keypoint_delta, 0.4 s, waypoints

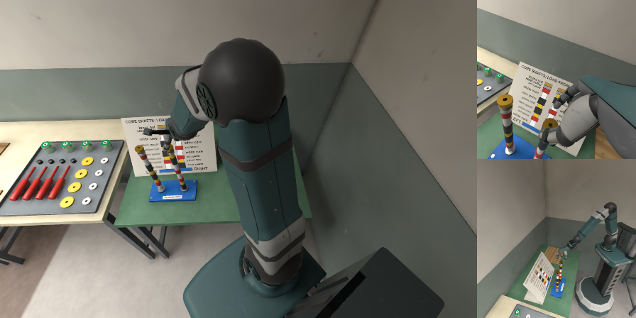R -260 570 530, -44 90 -2, -10 -3 99, 28, tips 15 17 125, 15 77 125, 6 43 72. Base. Head -36 52. Camera 1645, 0 78 62, 100 0 0

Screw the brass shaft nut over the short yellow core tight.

R455490494579521506551520488t500500500i500501500m501500502 B500500500
